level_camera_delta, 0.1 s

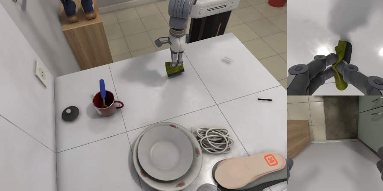R -361 439 959, 0 100 0, 29 0 -96, 126, tips 0 -75 146, 12 74 147, -12 74 147. L 95 572 558, 0 100 0, -15 0 99, 0, tips 0 10 146, 12 -4 148, -12 -5 147. Camera 696, -5 82 57, 100 6 0

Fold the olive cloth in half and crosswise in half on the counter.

R500500500500500500500 L500496501500500500501t500488495i500511495m500509496
